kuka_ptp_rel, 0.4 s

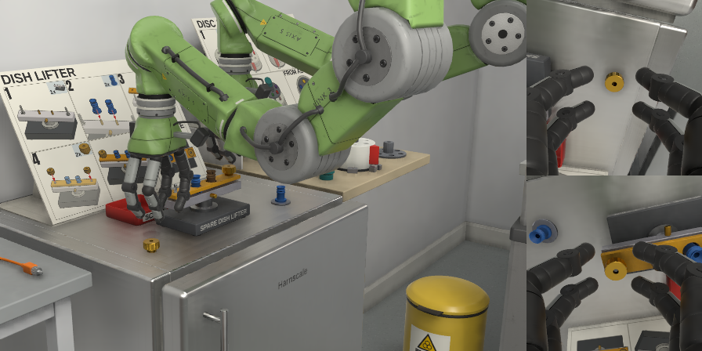R joints -12 -13 68 57 120 147 58, 490 -111 121, 0 0 -100, 27 96 0, 33, tips 18 -24 146, 18 24 146, -18 24 146, -18 -24 146. L joints -11 -4 39 81 115 154 39, 479 123 80, 0 0 -100, -7 100 0, 37, tips 18 26 146, 18 -26 146, -18 -27 146, -18 26 147. Torso joints 783. Base. Camera -214 927 422, 51 -82 -27, -85 -53 1

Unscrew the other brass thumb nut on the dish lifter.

R: PTP_REL {A1 -0.29, A2 0.80, A3 -4.86, A4 2.47, A5 2.78, A6 -3.94, A7 3.28}
R: GRIP(33.3)
R: SET_thumb({thumb_x 0.0, thumb_y -7.3, thumb_z 2.7})
R: SET_index({index_x 0.0, index_y 11.2, index_z 3.6})
R: SET_middle({middle_x 0.0, middle_y 11.2, middle_z 3.6})
R: SET_ring({ring_x 0.0, ring_y -11.2, ring_z 3.6})
L: PTP_REL {A1 -0.03, A2 -0.06, A3 0.08, A4 0.01, A5 -0.05, A6 0.06, A7 -0.02}
L: GRIP(36.6)
